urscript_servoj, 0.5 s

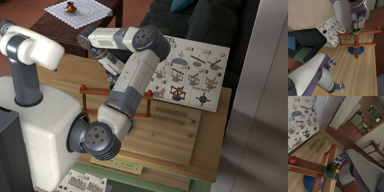R joints 121 7 -117 94 108 -103 159, 493 -63 956, 1 0 -100, 10 -99 0, 18, tips 8 30 123, 24 61 125, 6 64 125, -10 42 56, -22 41 51. L joints 47 73 -37 115 103 -68 3, 457 253 930, -21 -27 -94, -79 62 0, 46, tips 15 -5 125, 15 -89 126, 6 -43 74, -10 -40 66, -21 -39 59. Torso joints 592. Base. Camera -631 -614 1928, 72 28 -64, 40 -92 6
servoj([2.1181, 0.1138, -2.0422, 1.6443, 1.8895, -1.7897, 2.7809]) # right
rq_move(208) # right
set_thumb([0.008, 0.030, 0.123]) # right
set_index([0.024, 0.061, 0.125]) # right
set_middle([0.006, 0.064, 0.125]) # right
set_ring([-0.010, 0.042, 0.056]) # right
set_little([-0.022, 0.041, 0.051]) # right
servoj([0.8161, 1.2677, -0.6377, 2.0101, 1.7898, -1.1933, 0.0595]) # left
rq_move(134) # left
set_thumb([0.015, -0.005, 0.125]) # left
set_index([0.015, -0.089, 0.126]) # left
set_middle([0.006, -0.043, 0.074]) # left
set_ring([-0.010, -0.040, 0.066]) # left
set_little([-0.021, -0.039, 0.059]) # left
set_torso([0.592])
set_base([0.000, 0.000, 0.0000])

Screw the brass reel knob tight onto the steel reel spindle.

servoj([2.1093, 0.1057, -2.0440, 1.6121, 1.9303, -1.8113, 2.8251]) # right
rq_move(246) # right
set_thumb([0.026, 0.059, 0.112]) # right
set_index([0.021, 0.049, 0.120]) # right
set_middle([0.006, 0.050, 0.119]) # right
set_ring([-0.011, 0.043, 0.056]) # right
set_little([-0.021, 0.041, 0.051]) # right
servoj([0.8151, 1.2693, -0.6370, 2.0114, 1.7909, -1.1919, 0.0595]) # left
set_index([0.015, -0.088, 0.126]) # left
set_ring([-0.010, -0.041, 0.065]) # left
set_base([0.000, 0.000, 0.0001])
